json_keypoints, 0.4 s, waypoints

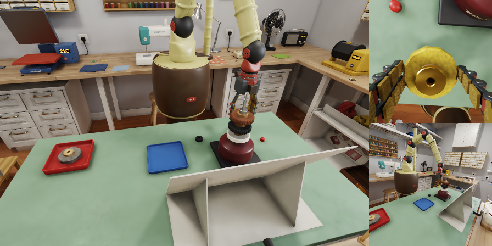R 545 108 82, 0 0 -100, -2 -100 0, 82. Base. Camera 1150 -380 547, -77 28 -57, 33 94 0
{"arm": {"points": [545.3, 108.8, 202.1, 546.3, 159.4, 81.9, 544.4, 57.5, 82.2]}, "base": [0.0, 0.0, 0.000]}

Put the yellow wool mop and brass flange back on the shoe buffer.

{"arm": {"points": [601.0, 67.8, 339.3, 589.4, 113.2, 219.4, 612.4, 22.9, 219.2]}, "base": [0.1, -0.2, 0.000]}
